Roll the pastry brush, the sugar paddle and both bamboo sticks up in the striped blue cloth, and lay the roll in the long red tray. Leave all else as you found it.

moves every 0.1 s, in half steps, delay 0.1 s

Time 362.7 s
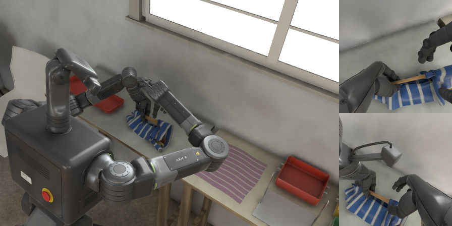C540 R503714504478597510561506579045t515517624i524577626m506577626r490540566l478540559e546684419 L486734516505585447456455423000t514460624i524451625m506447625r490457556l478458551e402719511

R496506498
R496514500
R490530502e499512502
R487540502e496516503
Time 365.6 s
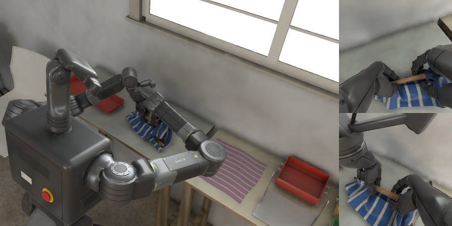C540 R499728505476597510561507579016t515528624i524561625m506558625r490540566l478540559e545690419 L486735516505585447456455423000t515460624i524451625m506448625r490457556l478458551e402719511

Rt500505500m500501500
Rt500505500i500501500
Rt500505500
Rt499505500
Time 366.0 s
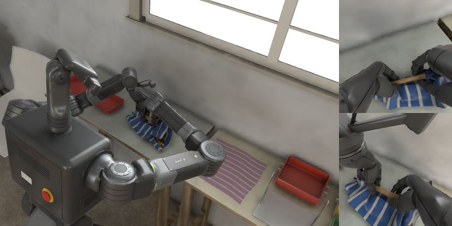C540 R499728505476597510561507579011t516534624i524562625m507559625r490540566l478540559e545690419 L486735516505585447456455423000t515460624i524451625m506448625r490457556l478458551e402719511

R498498499t499505500
Rt500505500i500501500
Rt500504499i500498500m500497499
Rt501509497i499494499m499493498r500500497l501500498
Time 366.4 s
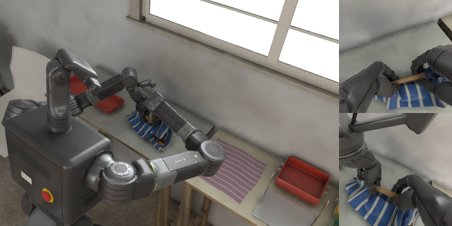C540 R499728505476597510561507579008t515539625i524564625m507560626r490540566l478540559e545690420 L486735516505585447456455423000t515460624i524451625m506448625r490457556l478458551e402719511

Rt501513495i499492498m499491497
Rr500500497l501500497
Rr500500497
Rr500500497l500500498
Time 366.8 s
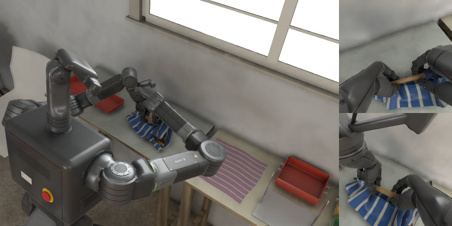C540 R499728505476597510561507579005t515540624i524561625m506558626r490540563l479540556e545690420 L486735516505585447456455423000t515460624i524451625m506448625r490457556l478458551e402719511

Rr500500497l500500498
hold
Rr500501497l500501498
hold
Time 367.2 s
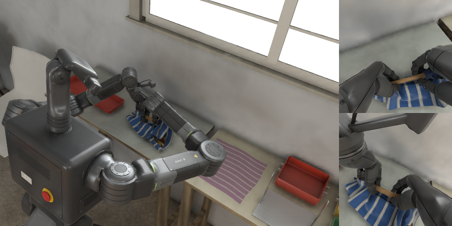C540 R499728505476597510561507579005t515539624i524561625m506558626r490540560l479540554e545690420 L486735516505585447456455423000t515460624i524451625m506448625r490457556l478458551e402719511

hold
Rr500501498l500501498
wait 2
Rr499501499
hold
L498496499t501493498i499504499
L497494501502502501500t501498499i500498500m500498500r500501503l500500502
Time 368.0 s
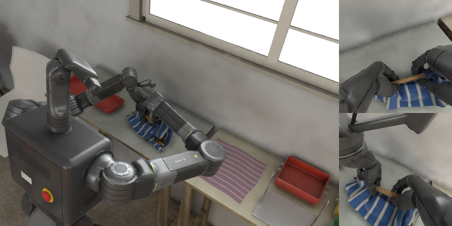C540 R499728505476597510561507579005t515539624i524561625m506558626r490542556l478542551e545690420 L486735516505585447456455423000t515460624i524451625m506448625r490457556l478458551e402719511

L495492504504504502500t500505500i501492500m500494500r500501504l501503504
L492488507505506503500t500507500i501489500m500492500r500502506l501502507
L490484510507508504500t500507501i500490501m500494501
L489484512509510505500r500500502l500500504e494476515
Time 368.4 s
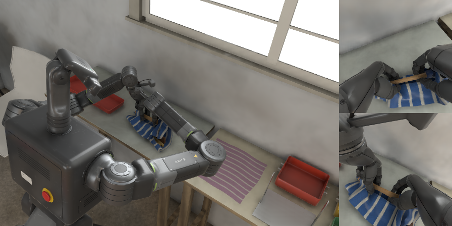C540 R499728505476597510561507579005t515539624i524561625m506557625r490542556l478542551e545690420 L485733518503586449454456423008t515465624i524442625m506441625r490459561l479461557e403718512

L486486513508512502500t500501500i499498500r500500502e486474518
L481492515508512498500r500500502e473480517
L476496515507510495500r500500502e464492513
L475498516506510492500r500500502
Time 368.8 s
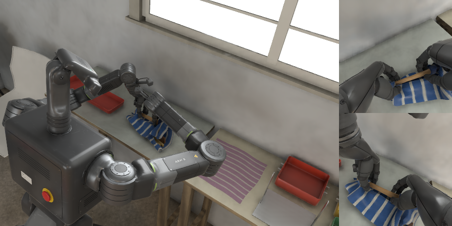C540 R499728505476597510561507579005t515539624i524560625m506558626r490542556l478542551e545690420 L482732521498589454448460424013t515467624i523439626m506439626r490460564l478461559e400713515

L475498516506510492500
L476500519506510492500m500500499
L476500519
L476502519502504496500
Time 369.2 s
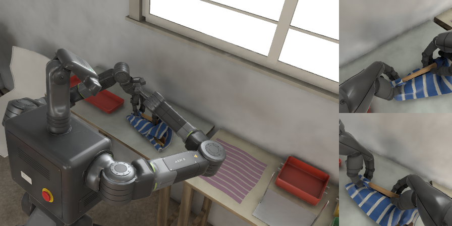C540 R499728505476597510561507579005t515539624i524560625m506557626r490542556l478542551e545690420 L477732525500591458441466426014t515467624i523439626m506439625r490460566l478461559e393714516

L475500518m500501500
L475500516
L479500514
L485500510
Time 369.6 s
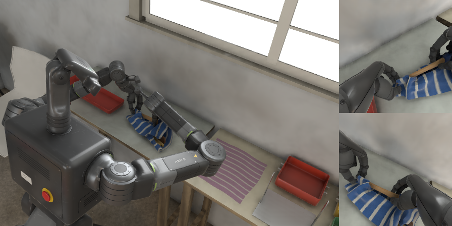C540 R499728506476597510561507579005t515539624i524560625m506557626r490542556l478542551e545690420 L472732529501591459440467427013t515467624i523439626m506439625r490460566l478461559e387714516

L491500504
L495498502
hold
hold
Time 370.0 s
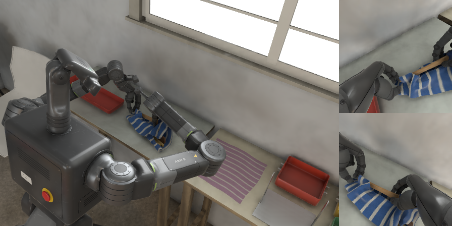C540 R499728506476597510561507579005t515539624i524560625m506557625r490542556l478542551e545690420 L471733530501591459440467427013t515467624i523439626m506439625r490460566l478461559e385714516

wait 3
L499498497502500501500
L499498497504500500500
L497498496509498500500
L494498494512498499500
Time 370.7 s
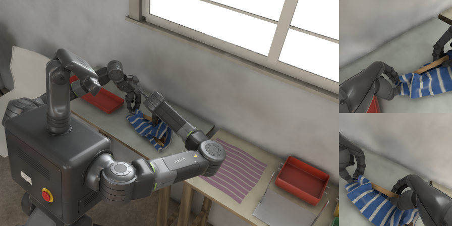C540 R499728506476597510561507579005t515539624i524560625m506557625r490542556l478542551e545690420 L471733530501592460440468426013t515467624i523439626m506439625r490460566l478461559e385714516

L492498494514498499500
L492500494516500499500
L492500494516500499500
L492500494516500499500
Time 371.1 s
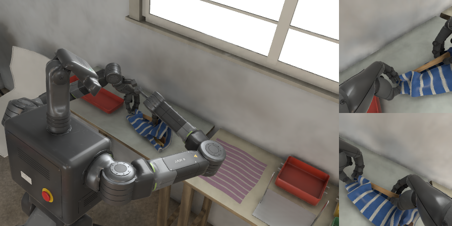C540 R499728506476597510561507579005t515539624i524560625m506557625r490542556l478542551e545690420 L469733529501595470441476423013t515467624i523439626m506439625r490460566l478461559e383714516

L492500494514498499500
L494500494514498499500
L494500494516500499500
L494502494516500499500
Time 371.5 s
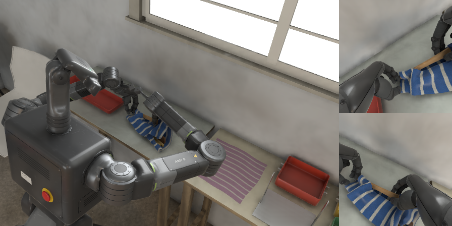C540 R499728506476597510561507579005t515539624i524560625m506557625r490542556l478542551e545690420 L468733529502598480442485420013t515467624i523439626m506440625r490460566l478461559e381715516

L495508493516500499500
L498514492514500499500
L498514492515500497500
L499512493513500498500
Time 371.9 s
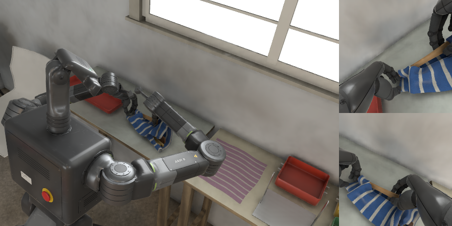C540 R499728506476597510561507579005t515539624i524560625m506557625r490542556l478542551e545690420 L467736528503599490442493419013t515467624i523439626m506440625r490460566l478461559e379716515

L499510493510500498500
L500506496507500499500
hold
hold
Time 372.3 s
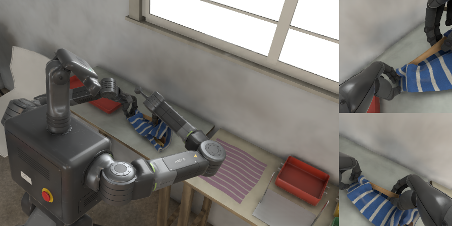C540 R499728506476597510561507579005t515539624i524560625m506557625r490542556l478542551e545690420 L467738528504600497442499419013t515467624i523439626m506440625r490460566l478461559e377718514

hold
L499500497
L499502497
L499504497
L501506498
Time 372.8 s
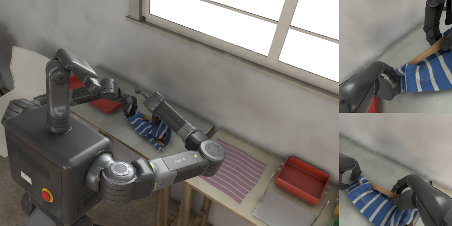C540 R499728506476597510561507579005t515539624i524560625m506557625r490542556l478542551e545690420 L467738528504600497441499419013t515467624i523439626m506440625r490460566l478461559e377718514

L501508498
L501508498
L499506497
L499508497
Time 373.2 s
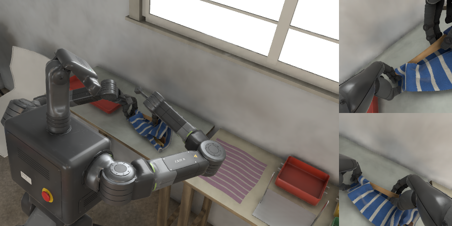C540 R499728505477597510561507579005t515539624i524560625m506557625r490542556l478542551e545690420 L468739528504600497442500419013t515467624i523439625m506440625r490460566l478461559e377719513

Li501500500
hold
Lt501501501
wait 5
R502496496 L499506497
R505496496
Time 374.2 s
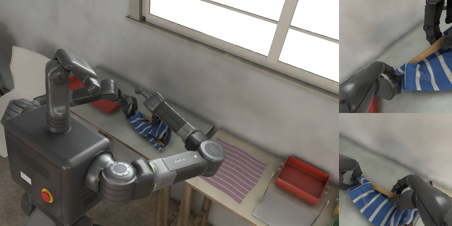C540 R499728505476597510561507579005t515539624i524560625m506557625r490542556l478542551e545690420 L468739528504600497441500419012t515467624i524440625m506440625r490460566l478461559e377719513

R508496493502500501500 Li499499500
R509496491504500502500
R510498490503500504500 Li499499501
R512498490 Li500499501
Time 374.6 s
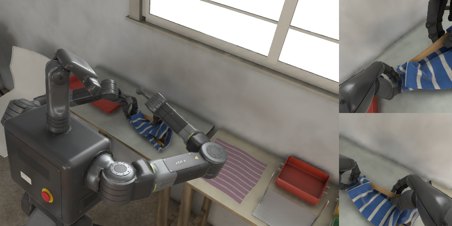C540 R501727504476596511561506579005t515539624i524560625m506557625r490542556l478542551e546691418 L468739528504600497441500419013t515467625i523439625m506440625r490460566l478461559e377719513

R511498492501500503500
R509498491504500502500
R509498491504500502500 Lt502501500
R509498491503500504500 Li501499500
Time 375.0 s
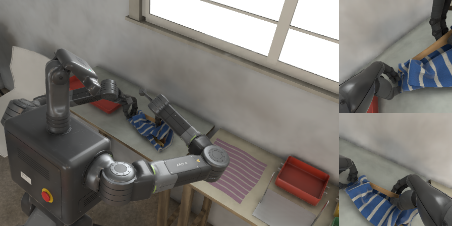C540 R503727503474596513561506579005t515539624i524560625m506557625r490542556l478542551e547691415 L468739528504600497441500419013t515467625i523440626m506440625r490460566l478461559e377719513

R511498492
R512498490501500503500
R512498490502500501500
R510498490504500502500 Lt501502500i500498500
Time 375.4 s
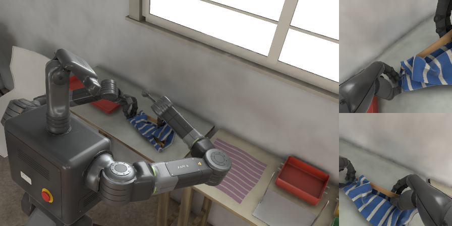C540 R505727502472595513561507579005t515539624i524560625m506557625r490542556l478542551e549692411 L468739528504600497441500419013t515467624i524440625m506440625r490460566l478461559e377719513

R510498490503500504500
R512496490
R509496491503500504500
R509498491 Lt501498500i500501500m500501500
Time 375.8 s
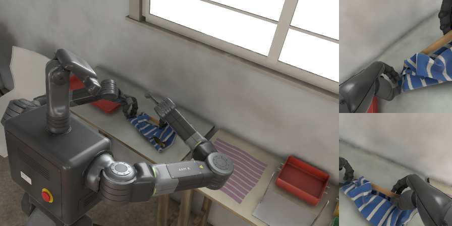C540 R507727500470594515561507579005t515539624i524560625m506557625r490542556l478542551e550692408 L468739528504600497441500419013t515467624i524439625m506440625r490460566l478461559e377719513

R510498490 Lt501493498i499503499m500503498r500500497l501500498
R512498490502502501500 Lt501493498
R511498492503500504500 L498506499m500503499r500500497l501499497
R511498492503500504500 Lr500500497
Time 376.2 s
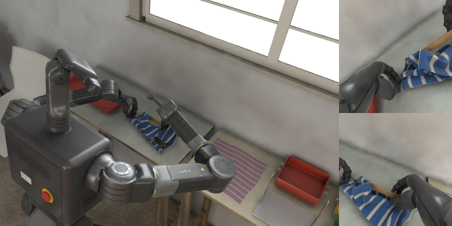C540 R509728498469594516561506579005t515539624i524560625m506557625r490542556l478542551e551693405 L468740527504600497441500419005t516462622i523442624m506442623r490460563l479461557e377719513

R509496491503500504500 L496504498l500500498
R507496490 L496506498r500500497l500500498
R510498490504500502500 Ll500500498
R512498490 Li500501500r500499497l500499498
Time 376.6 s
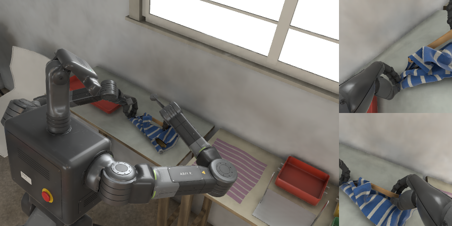C540 R511727497467593518561507579005t515539624i524560625m506557625r490542556l478542551e552693402 L468740527504600497441500419003t516460622i523442624m506444623r490460560l479460555e377719513

R512498490501500503500 Lt499499500l500499498
R508496493501502503500 Lr500499498l500499498
R507496495 Lr500499498l500499498
Lt499501501
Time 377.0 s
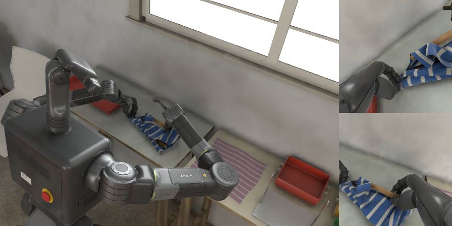C540 R512728496466592519561507579005t515539624i524561625m506557625r490542556l478542551e553694399 L468740527504600497441500419002t516460622i523443624m506444623r490459557l478459552e377719513

Lt499502501i500499501m500499501r499499500l501500500
Lt499503501r499500502l500501502
Lt499504501r500500503
Lt499504502i501498501r500501503l500501503
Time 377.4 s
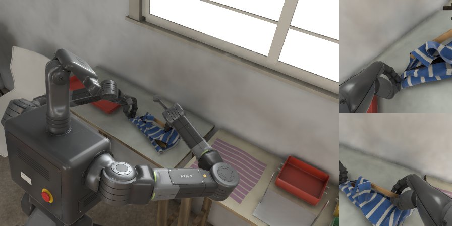C540 R513727496466592519561507579005t515539624i524560625m506557625r490542556l478542551e553694398 L468740527504600497441500419002t516460622i523443624m506444624r490458558l478459552e377719513

Lt499504502m500498501r500501503l501501503
Lr500501503l501501503
Lm500499501
Lr500500502l500500502
hold
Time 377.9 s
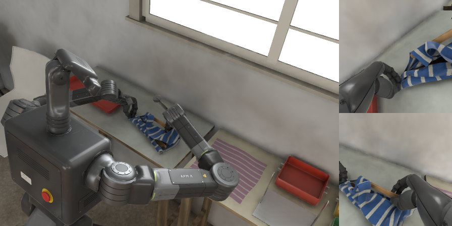C540 R513727496466592519561507579005t515539624i524560625m506557625r490542556l478542551e553694398 L468740527504600497441500419003t516460623i524443625m506443624r490459562l479461557e377719513

L496506498r500500502
hold
hold
Ll500500501
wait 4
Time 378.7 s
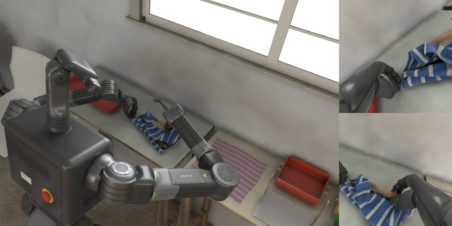C540 R513727496466592519561507579005t515539624i524560625m506557625r490542556l478542551e553694398 L468740527504600497441500419003t516461623i524442625m506443625r490459564l478460558e377719513

hold
hold
hold
hold
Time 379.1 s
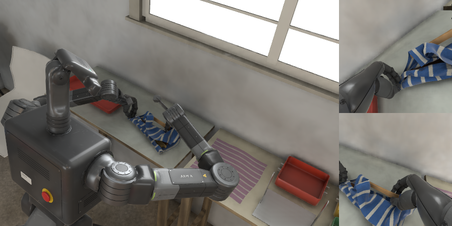C540 R513727496466592519561507579005t515539624i524560625m506557625r490542556l478542551e553694398 L468740527504600497441500419003t516461623i524442625m506443625r490459564l478460558e377719513

L496496498500504500500t499505502i500498501m500498501
L496484500500512500500t499510502i500494501m500493501r500500501
L497462501503522499500t499515501i500488501m500488501l500501501
L497446501503528499500t499513500i500488500m500487500r500500501
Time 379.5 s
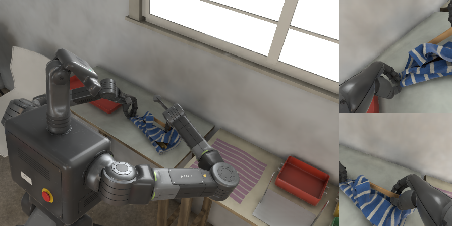C540 R513727496466592519561507579005t515539624i524560625m506557625r490542556l478542551e553694398 L467738528504600497437500422014t516468625i524438626m506439625r490459565l478460559e376718513

L502446496501534498500
L506458494501536498500
L509468491501538498500
L511474488501538498500
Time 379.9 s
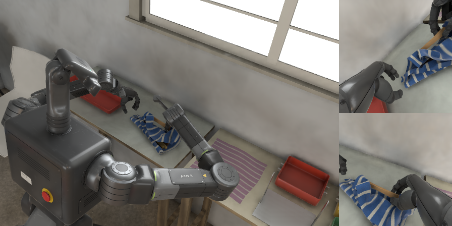C540 R513727496466592519561507579005t515539624i524560625m506557625r490542556l478542551e553693398 L468729527504600497421501439035t515478625i524428626m506428625r490459565l478461559e375713516

L511476488501540498500
L511476488502540496500
L510476490502538496500
L508478489501538498500
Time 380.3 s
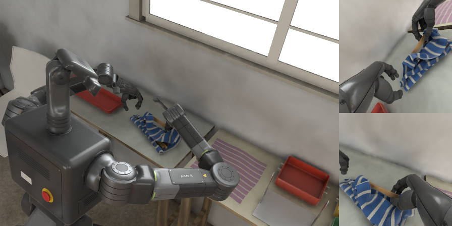C540 R513727496466592519561507579005t515539624i524560625m506557625r490542556l478542551e553693398 L471724525505600497407503462036t515478625i524428626m506428625r490459565l478461559e375711517

L511476488501538498500
L510478485501538498500
L512476486501538498500
L511476488501538498500
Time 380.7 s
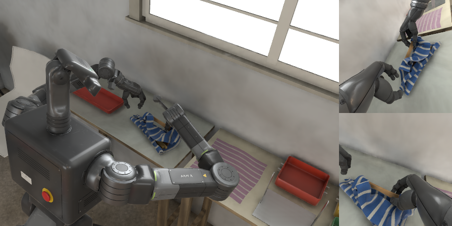C540 R513727496466592519561507579005t515539624i524560625m506557625r490542556l478542551e553693398 L473720523505600497401504487036t515478625i524428626m506428625r490459565l478461559e377709518

L511476488501540498500
L512480486501540498500
L516484483501538498500
L522488480501538498500
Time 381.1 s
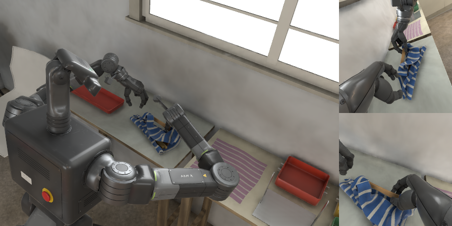C540 R513727496466592519561507579005t515539624i524560625m506557625r490542556l478542551e553693398 L475716520505600496401505514036t515478625i524428626m506428625r490459565l478461559e381707520

L527494476501538498500
L531498471502538496500
L532498469502538496500
L532498469503538499500
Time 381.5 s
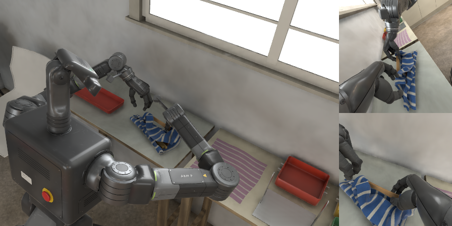C540 R513727496466592519561507579005t515539624i524560625m506557625r490542556l478542551e553693398 L481716516505600496408507540036t515478625i524428626m506428625r490459565l478461559e389706520

L528498472503536499500
L527498476503532499500
L519498481501526498500
L514498487501518498500
